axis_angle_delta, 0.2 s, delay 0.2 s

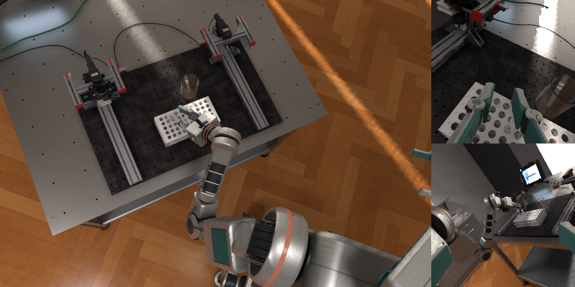R 428 -106 351, -7 99 -7, 92 4 -39, 144. L 394 667 153, 35 71 -61, 90 -44 1, 28. Camera -19 539 1300, 30 -3 -95, 33 -93 13

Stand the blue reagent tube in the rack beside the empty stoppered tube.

right position: 0.0 0.0 0.0; rotation: -0.30 -0.15 -0.94 0.1
left position: -2.9 0.2 -0.3; rotation: 0.07 0.42 0.90 1.2
